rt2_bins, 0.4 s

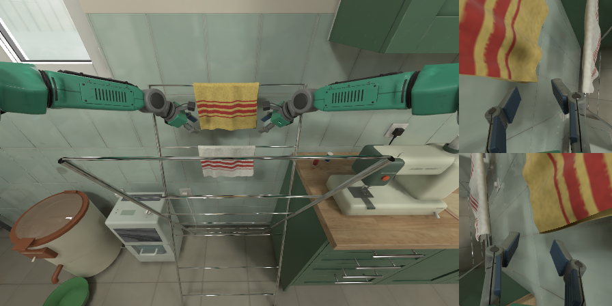R 753 -140 1137, 54 47 -70, 84 -31 44, 46. L 753 144 1135, 53 -48 -70, -85 -30 -44, 46. Base. Head 0 39. Camera 134 0 1490, 77 0 -63, 0 -100 0

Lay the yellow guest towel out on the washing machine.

0 132 130 121 133 127 128 153 132 127 121 123 127 129 153 128 128 128 128 128
